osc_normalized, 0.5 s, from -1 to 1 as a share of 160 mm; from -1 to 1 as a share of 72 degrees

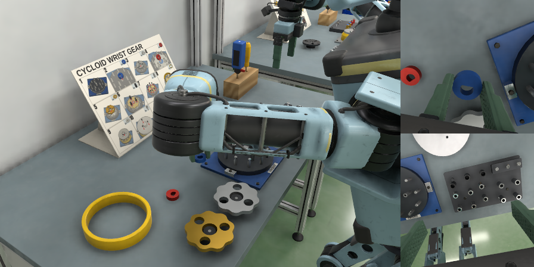R 383 -201 269, 0 0 -100, 0 -100 0, 110. L 460 170 86, 0 0 -100, -59 -81 0, 35. Base. Camera 12 855 688, 46 -70 -54, -84 -54 0

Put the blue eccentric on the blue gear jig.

[0.000, 0.000, 0.000, 0.000, 0.000, 0.000, -1.00, -0.140, -0.305, 0.036, 0.002, 0.003, -0.257, 1.00, 0.000, 0.000, 0.000]
